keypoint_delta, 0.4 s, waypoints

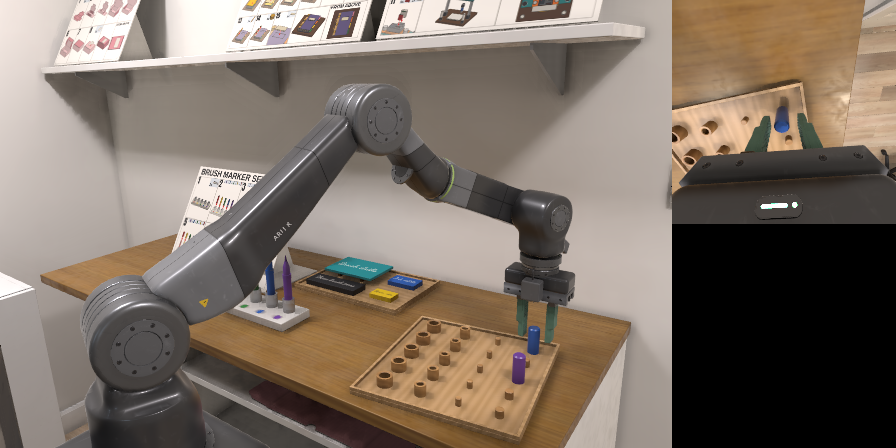R 347 478 921, 0 100 0, 78 0 -62, 38. Base. Camera 529, -1 27 96, 100 4 0

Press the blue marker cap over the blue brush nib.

R499504500502501499502500499 B500500500
